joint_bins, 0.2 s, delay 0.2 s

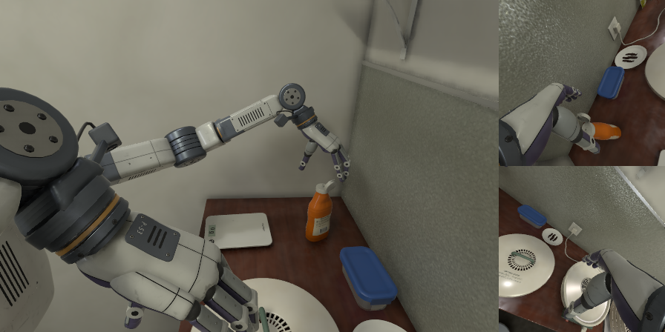R joints 119 36 -78 119 -92 99 -98, 444 -84 369, 0 0 -100, 100 0 0, 96, tips 15 -12 123, 21 106 124, 4 106 125, -13 107 122, -28 104 102. L joints 85 43 -49 50 77 -82 -32, 709 418 272, 4 6 -100, -85 53 0, 96, tips 15 12 123, 21 -106 124, 4 -106 125, -13 -107 122, -28 -104 102. Torso joints 745. Base. Camera 509 -273 644, 0 89 -45, 100 0 -1

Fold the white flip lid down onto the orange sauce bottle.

128 128 128 128 128 128 128 255 128 128 128 128 128 128 128 128 128 128 128 128 128 128 128 128 128 128 128 128 128 128 255 128 128 128 128 128 128 128 128 128 128 128 128 128 128 128 128 128 128 128
